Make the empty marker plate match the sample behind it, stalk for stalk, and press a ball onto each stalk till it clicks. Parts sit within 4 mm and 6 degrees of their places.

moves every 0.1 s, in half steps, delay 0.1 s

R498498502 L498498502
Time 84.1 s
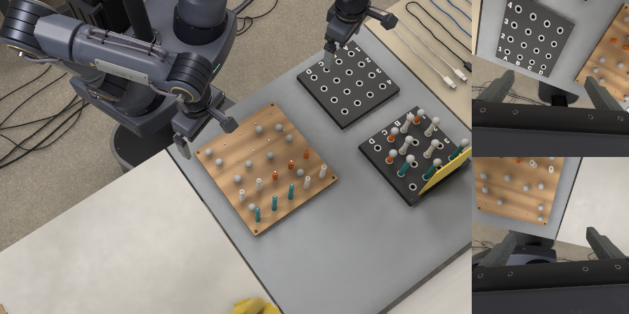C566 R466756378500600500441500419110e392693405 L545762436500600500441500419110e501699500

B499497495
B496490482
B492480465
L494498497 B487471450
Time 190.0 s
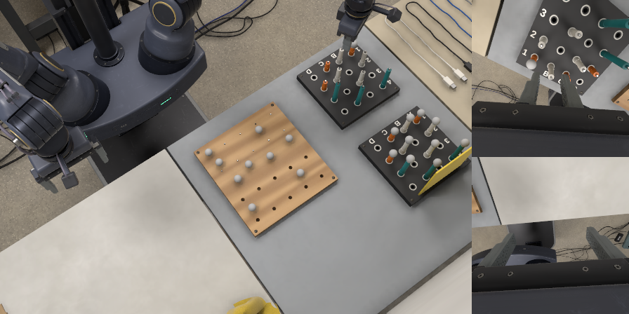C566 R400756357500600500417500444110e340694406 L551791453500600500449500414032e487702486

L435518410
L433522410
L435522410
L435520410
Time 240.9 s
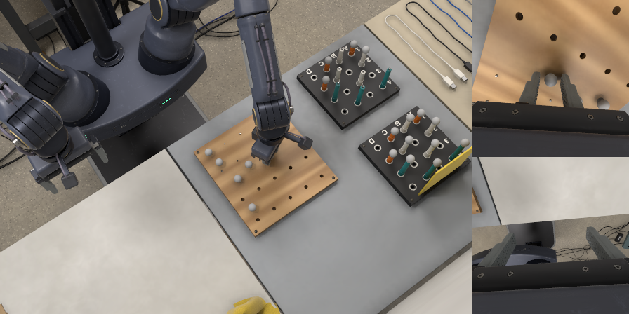C566 R400756357500600500417500444110e340694407 L503813390500600500450500414032e489710453

hold
hold
hold
L500490502e505500508
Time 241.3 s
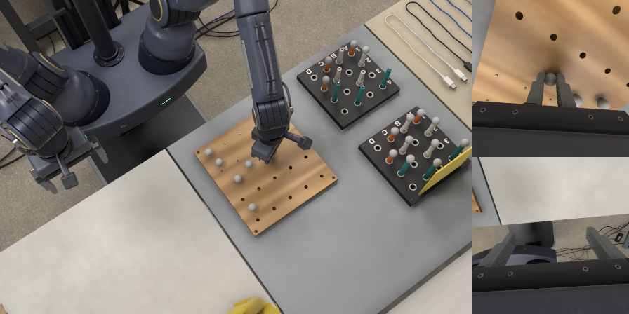C566 R400756357500600500417500444110e340694407 L503813390500600500450500414018e489710453

L502472504
L516456517
L537446535
L559448553
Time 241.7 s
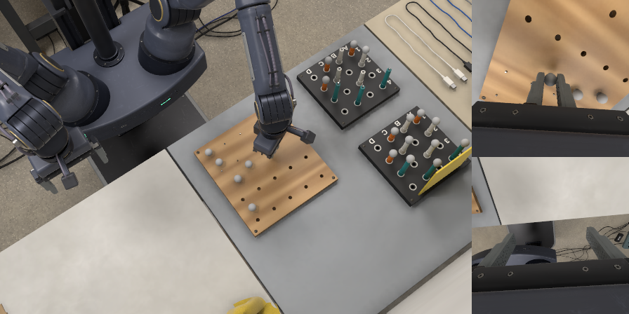C566 R400756357500600500417500444110e340694407 L507805393500600500449500414018e489707459

L570456564
L573464568
L577466569
L575466567
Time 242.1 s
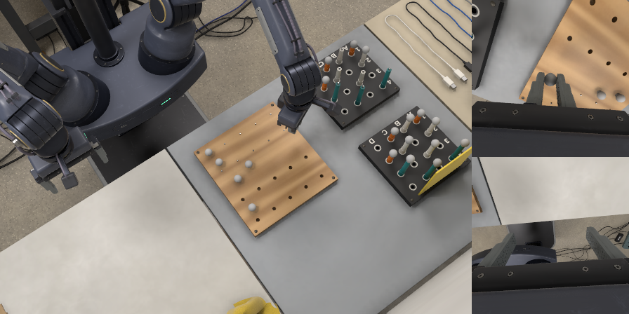C566 R400756357500600500417500444110e340694407 L523796407499600500450500414018e490704470

L575466567
L575466567
L575468567
L575468567
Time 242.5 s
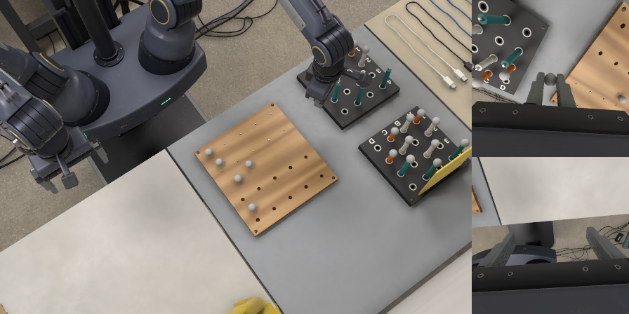C566 R400756357500600500417500444110e340694407 L539789421499600500450500414018e491704476

L572468566
L573470568
L575478569
L570500564
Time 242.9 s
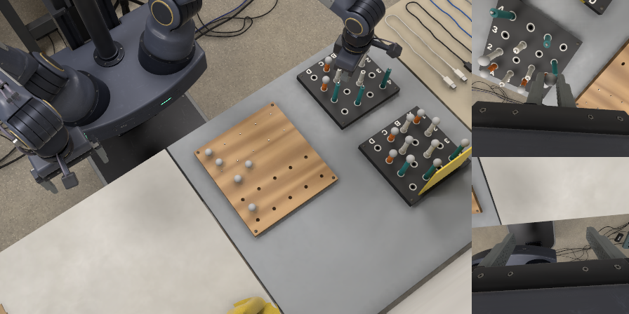C566 R400756357500600500417500444110e340694407 L556784435499600500450500414018e494706480

L562528557
L542546540
L518546518
L502534504
